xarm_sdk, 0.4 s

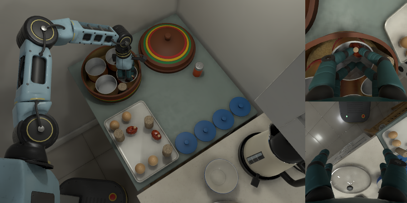R 348 17 1098, 0 0 -100, 0 100 0, 112, tips 19 -66 131, 19 66 131, -19 66 131, -19 -66 131. L 229 610 907, 4 -21 -98, -5 -98 21, 7, tips 18 12 131, 19 -11 131, -19 -8 130, -19 8 130. Base. Camera 382 92 1898, -3 38 -93, 100 8 0
right.set_servo_cartesian([348.0, 16.6, 1098.4, -179.9, -0.1, 180.0])
right.set_gripper_position(850)
right.move_thumb(18.6, -65.8, 131.2)
right.move_index(18.6, 65.7, 131.2)
right.move_middle(-18.6, 65.7, 131.2)
right.move_ring(-18.6, -65.7, 131.2)
left.set_servo_cartesian([229.2, 610.4, 907.3, 168.1, -2.9, -2.0])
left.set_gripper_position(56)
left.move_thumb(18.4, 12.2, 131.0)
left.move_index(18.6, -11.4, 131.4)
left.move_middle(-18.6, -7.7, 129.7)
left.move_ring(-18.6, 8.0, 129.8)
base.move(0.0, 0.0, 0.0)

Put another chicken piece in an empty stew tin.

right.set_servo_cartesian([347.9, 16.6, 1098.4, -179.9, -0.1, 180.0])
left.set_servo_cartesian([229.6, 610.8, 911.0, 168.1, -2.9, -2.1])
left.set_gripper_position(121)
left.move_thumb(18.4, 16.4, 131.3)
left.move_index(18.6, -16.0, 131.7)
left.move_middle(-18.6, -11.7, 129.7)
left.move_ring(-18.6, 12.0, 129.8)
base.move(-0.1, 0.1, 0.0)
